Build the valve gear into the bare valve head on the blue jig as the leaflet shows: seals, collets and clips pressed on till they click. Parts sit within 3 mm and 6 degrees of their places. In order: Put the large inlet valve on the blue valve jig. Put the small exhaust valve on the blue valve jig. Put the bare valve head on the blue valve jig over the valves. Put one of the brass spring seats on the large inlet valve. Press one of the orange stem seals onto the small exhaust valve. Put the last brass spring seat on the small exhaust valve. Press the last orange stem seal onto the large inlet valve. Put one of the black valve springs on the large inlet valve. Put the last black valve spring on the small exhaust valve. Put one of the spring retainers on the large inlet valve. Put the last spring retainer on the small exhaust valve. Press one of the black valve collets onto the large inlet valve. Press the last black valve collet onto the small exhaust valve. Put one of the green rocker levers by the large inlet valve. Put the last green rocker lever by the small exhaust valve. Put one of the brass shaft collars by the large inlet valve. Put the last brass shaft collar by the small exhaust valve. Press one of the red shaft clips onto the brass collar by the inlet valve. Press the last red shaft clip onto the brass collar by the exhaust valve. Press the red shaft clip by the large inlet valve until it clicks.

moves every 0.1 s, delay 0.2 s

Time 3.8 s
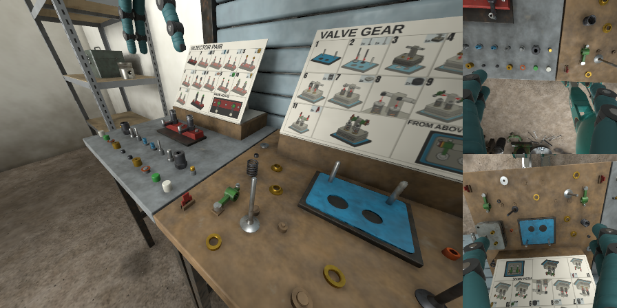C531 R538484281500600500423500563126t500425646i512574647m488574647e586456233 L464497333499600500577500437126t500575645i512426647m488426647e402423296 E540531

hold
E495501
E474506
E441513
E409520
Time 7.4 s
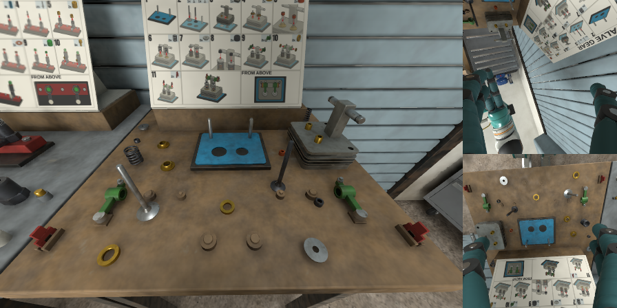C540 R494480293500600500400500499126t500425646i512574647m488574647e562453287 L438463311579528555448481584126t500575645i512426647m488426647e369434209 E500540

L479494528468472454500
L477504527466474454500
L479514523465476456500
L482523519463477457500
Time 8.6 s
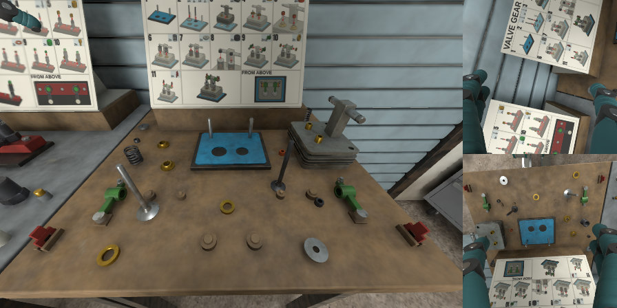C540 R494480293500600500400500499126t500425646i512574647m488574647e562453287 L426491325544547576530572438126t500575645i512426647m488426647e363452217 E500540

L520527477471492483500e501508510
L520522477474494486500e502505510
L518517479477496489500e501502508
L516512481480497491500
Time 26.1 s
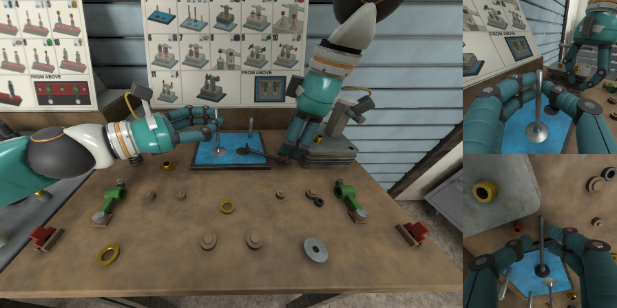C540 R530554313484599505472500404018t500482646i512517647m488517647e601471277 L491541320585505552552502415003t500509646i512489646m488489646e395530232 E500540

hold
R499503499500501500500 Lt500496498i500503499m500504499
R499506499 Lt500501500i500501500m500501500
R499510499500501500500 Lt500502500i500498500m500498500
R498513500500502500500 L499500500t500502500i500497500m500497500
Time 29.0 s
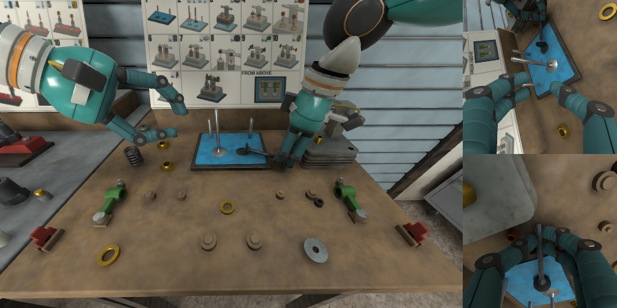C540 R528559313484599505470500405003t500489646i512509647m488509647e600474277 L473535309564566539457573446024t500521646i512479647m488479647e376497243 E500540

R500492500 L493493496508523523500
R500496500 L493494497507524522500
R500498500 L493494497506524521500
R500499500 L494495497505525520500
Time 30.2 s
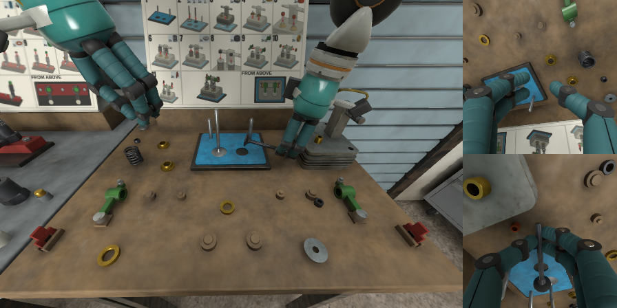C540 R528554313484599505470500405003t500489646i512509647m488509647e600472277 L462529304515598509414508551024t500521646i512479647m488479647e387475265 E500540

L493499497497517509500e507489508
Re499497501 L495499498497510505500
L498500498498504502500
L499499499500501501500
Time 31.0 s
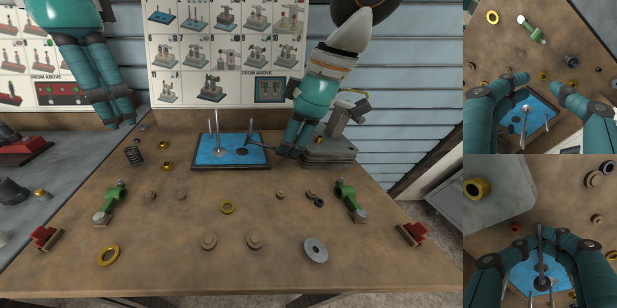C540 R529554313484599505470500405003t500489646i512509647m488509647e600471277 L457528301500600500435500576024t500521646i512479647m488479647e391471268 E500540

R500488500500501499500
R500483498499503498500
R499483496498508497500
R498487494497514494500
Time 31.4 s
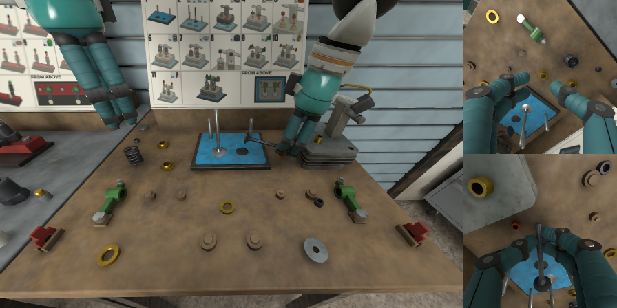C540 R529551313485599505469500405003t500489646i512509647m488509647e600468277 L457528301500600500435500576024t500521646i512479647m488479647e391471268 E500540

R497491493495519492500
R496492493494523490500
R495493494492525490500
R494493495491525490500
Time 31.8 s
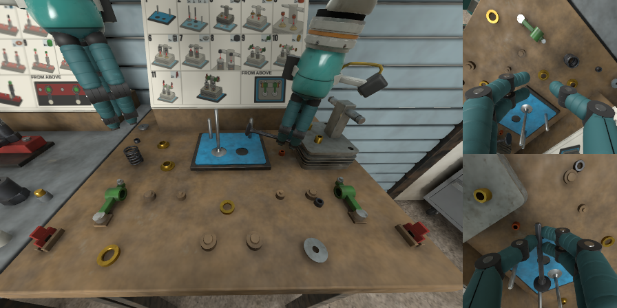C540 R528545310495600502448499415003t500489646i512509647m488509647e595465280 L457528301500600500435500576024t500521646i512479647m488479647e391471268 E500540

R494493497491525491500e476495510
R494492499490526492500e478496508
R494493500489526494500e481501506
R494494501489525495500e483504505
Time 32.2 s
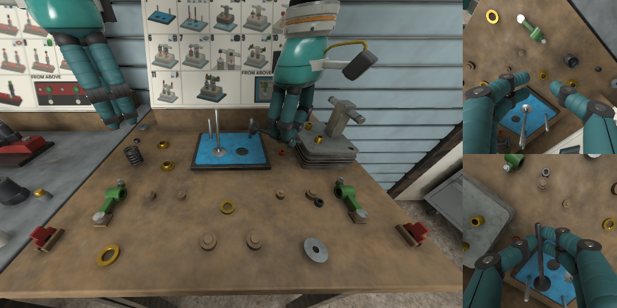C540 R526542308508599488420500441003t500489646i512509647m488509647e585463284 L457528301500600500435500576024t500521646i512479647m488479647e391471268 E500540

R495495502489525495500e485505505
R495495503488524497500e488506504
R495495503488523498500
R495495503488524499500
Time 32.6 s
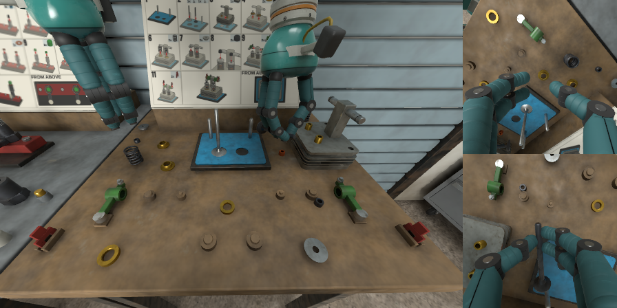C540 R524540308508594468403500475003t500489646i512509647m488509647e578465286 L457528301500600500435500576024t500521646i512479647m488479647e391471268 E500540

R496496504488525500500
R496496504488525502500
R496496504488525503500
R497496504488525504500
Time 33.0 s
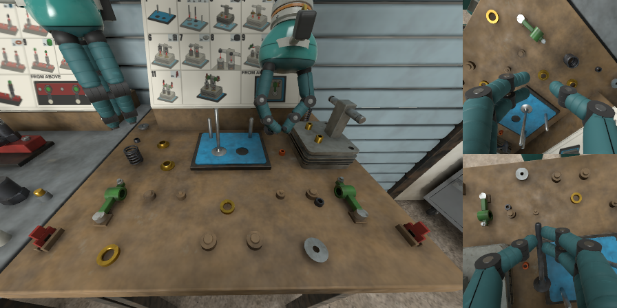C540 R521537310494587451401500512003t500489646i512509647m488509647e577470286 L457527301500600500435500576024t500521646i512479647m488479647e391471268 E500540

R497496504489525505500e513509496
R497497504489526506500e518508494
R497496504489526507500
R497497503490525508500
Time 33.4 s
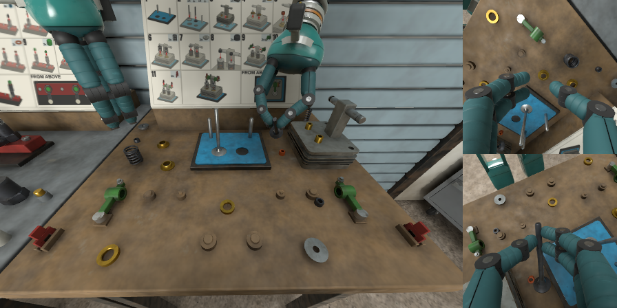C540 R519536311468576444412499548003t500489646i512509647m488509647e582474285 L457528301500600500435500576024t500521646i512479647m488479647e391471268 E500540

R497497503491525509500
R498497503493524509500
R497498503494524510500
R497498503494525511500e533520477
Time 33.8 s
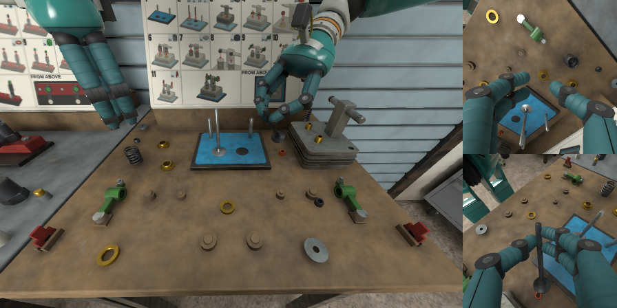C540 R517534312440563451437500578003t500489646i512509647m488509647e594480280 L457528301500600500435500576024t500521646i512479647m488479647e391471268 E500540

R497498502494525512500e533527473
R496497503496525512500
R496499503497526512500e528528468
R495498503499526513500e525528466
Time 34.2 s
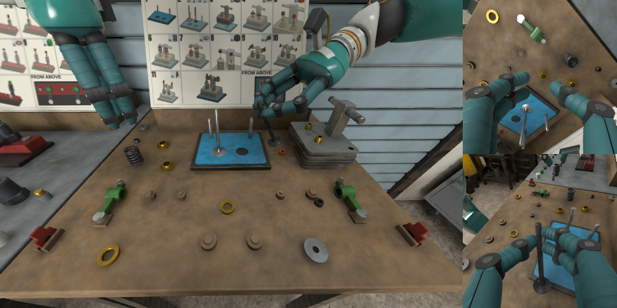C540 R515533314416548473469500595003t500489646i512509647m488509647e608489269 L457528301500600500435500576024t500521646i512479647m488479647e391471268 E500540

R495499503500526513500e520526467
R494500503501526513500e515530468
R493500504502525513500e509531469
R492501504502524512500e503530474
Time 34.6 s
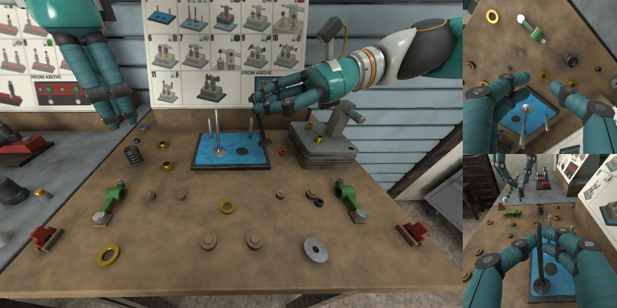C540 R512532316405531508508499600003t500489646i512509647m488509647e617501255 L457528301500600500435500576024t500521646i512479647m488479647e391471268 E500540

R492500505504523511500i500491496e498529477 L500499500
R493507504504522510500
R495508504504519508500
R497507502503512505500
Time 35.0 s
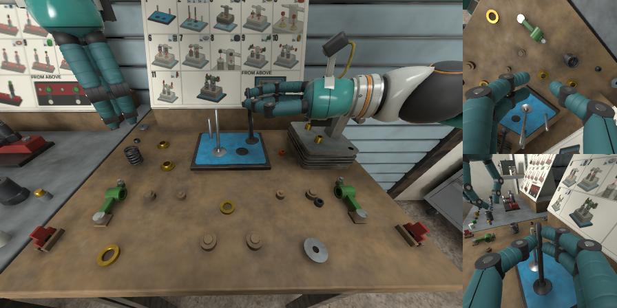C540 R509532319410513542542499591003t500489646i512509647m488509647e617514245 L457528301500600500435500576024t500521646i512479647m488479647e391471268 E500540

R499505501502506503500
R500502501
hold
hold
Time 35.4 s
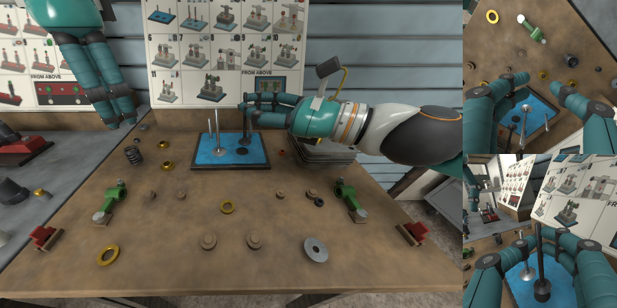C540 R508534320417505556556500583003t500489646i512509647m488509647e613522240 L457528301500600500435500576024t500521646i512479647m488479647e391471268 E500540

R499503499500500501500
R499507499501500502500
R499511499501500502500
R500513499501500503500
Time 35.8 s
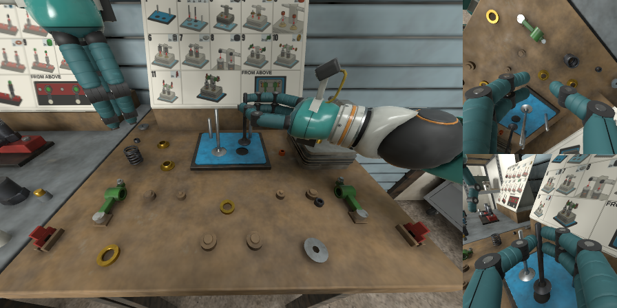C540 R508535320417504556556500583003t500489646i512509647m488509647e611525237 L457528301500600500435500576024t500521646i512479647m488479647e391471268 E500540

R501513499
R501511499501500501500
R500507500
R499505500
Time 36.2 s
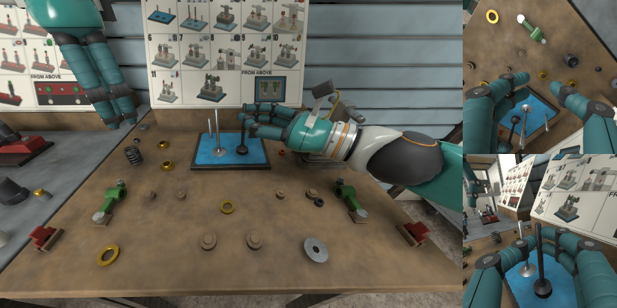C540 R508540320417501556556500583003t500489646i512509647m488509647e606533231 L457528301500600500435500576024t500521646i512479647m488479647e391471268 E500540

hold
hold
R501503500
hold
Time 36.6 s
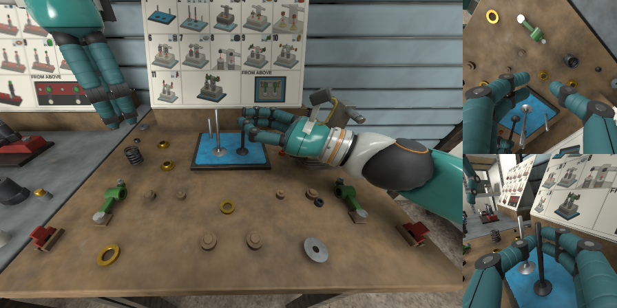C540 R508541320417500556556500583003t500489646i512509647m488509647e604534231 L457528301500600500435500576024t500521646i512479647m488479647e391471268 E500540

hold
R499501499
hold
R499501500
R499501501
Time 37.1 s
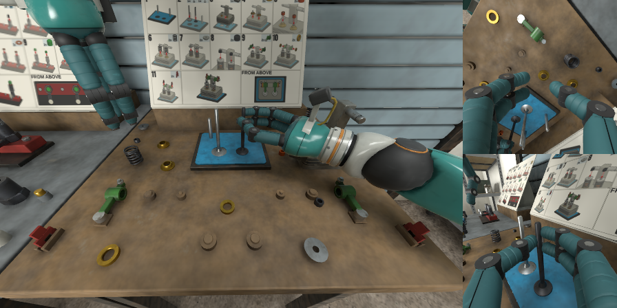C540 R507541320417500556556500583003t500489646i512509647m488509647e604534231 L457528301500600500435500576024t500521646i512479647m488479647e391471268 E500540

R499502501
R499503500
hold
hold
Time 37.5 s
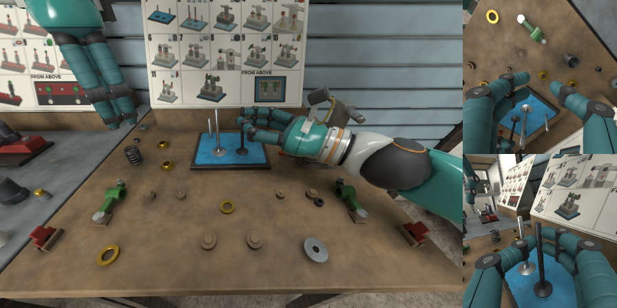C540 R507541320417500556556500583003t500489646i512509647m488509647e604534231 L457528301500600500435500576024t500521646i512479647m488479647e391471268 E500540

hold
R500501499
R499500499
R500499499500500502500
R501498500500500503500
R501498500501500503500
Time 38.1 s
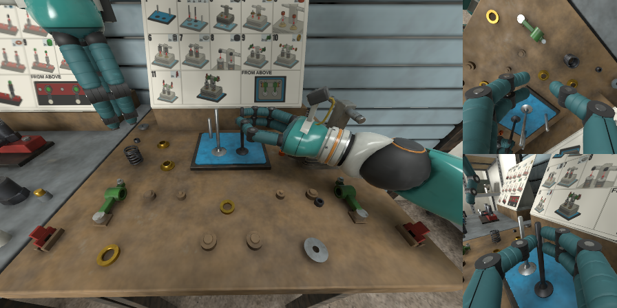C540 R507541320417500556556500583003t500489646i512509647m488509647e604534231 L457528301500600500435500576024t500521646i512479647m488479647e391471268 E500540

hold
R501500500500500501500
hold
hold
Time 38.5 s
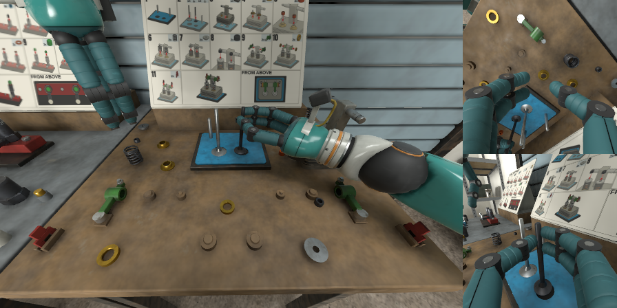C540 R507540320417497556556501583003t500489646i512509647m488509647e602536229 L457528301500600500435500576024t500521646i512479647m488479647e391471268 E500540

hold
hold
R501500500499500499500
hold
R502499500500500499500
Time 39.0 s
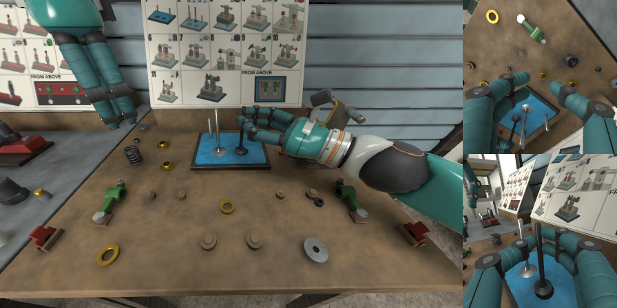C540 R507541320417498556556502583003t500489646i512509647m488509647e602536229 L457528301500600500435500576024t500521646i512479647m488479647e391471268 E500540

R501500500500500499500
hold
hold
hold
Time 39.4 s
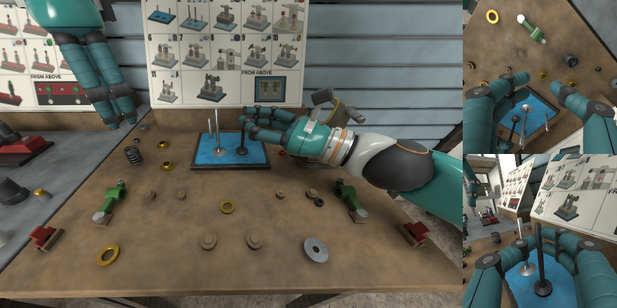C540 R508540320417499556556501583003t500489646i512509647m488509647e604535230 L457528301500600500435500576024t500521646i512479647m488479647e391471268 E500540

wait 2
R501501500
R501502500
R500503500
R500502500
R500501500
R500501500
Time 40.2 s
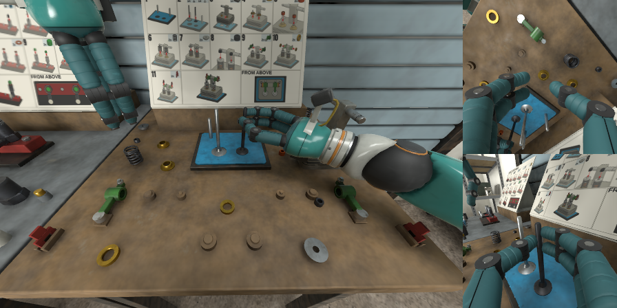C540 R508541320417499556556502583003t500489646i512509647m488509647e603535229 L457528301500600500435500576024t500521646i512479647m488479647e391471268 E500540

hold
hold
Lt500503501i500497501m500497501
Lt500516504i500485504m500485504
Lt500534504i500466504m500469504
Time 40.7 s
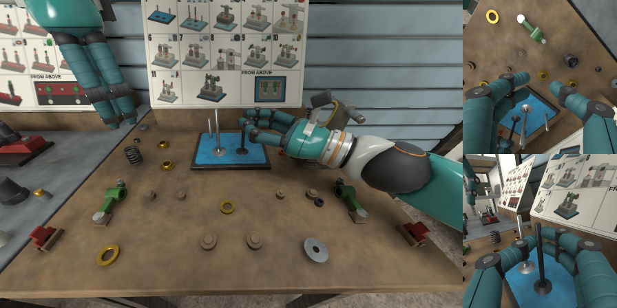C540 R508542320417499556556501583003t500489646i512509647m488509647e603536229 L457528301500600500435500576025t500522646i512479647m488479647e391471268 E500540

Lt500542501i500459501m500456500
Lt500536497i500462496m500464497
Lt500522495i500476495m500475495
Lt500513496
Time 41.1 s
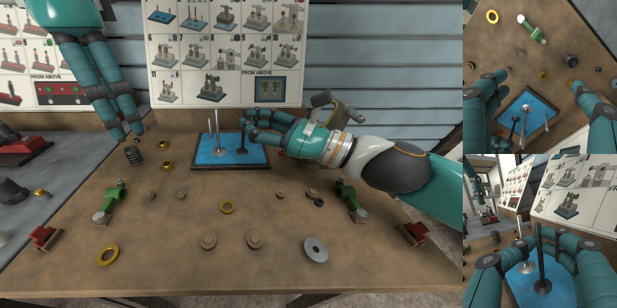C540 R508542320417499556556502583003t500489646i512509647m488509647e603536229 L457528301500600500435500576108t500563649i512438650m488438650e391471268 E500540

hold
Lt500503499
hold
Rt500506497i500496498m500495498 L500500501t500491500i500508500m500508500
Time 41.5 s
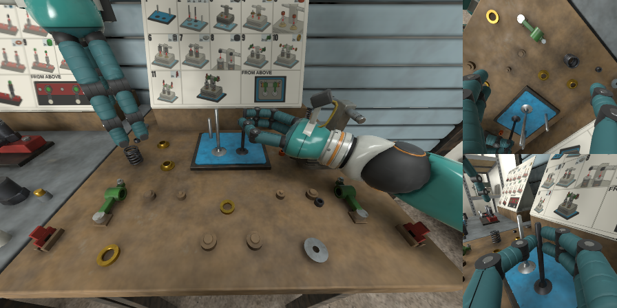C540 R508542320417499556556502583003t500489646i512509647m488509647e603536229 L457528301500600500435500576126t500576646i512427647m488427647e391471268 E500540

Rt500501500i500499500m500499500 L500501503t500488500i500512500m500512500
Rt500498500i500501500m500502500 L499503507500499500500t500489500i500511500m500511500
Rt500497500i500503500m500503500 L499504511500498500500t500491499i500510499m500510499
R502500498t500497500i500504500m500504500 L498505513500498500500t500493500i500511500m500511500
R505500496t500493500i500508500m500508500 L498506513500498500500t500494500i500511500m500511500
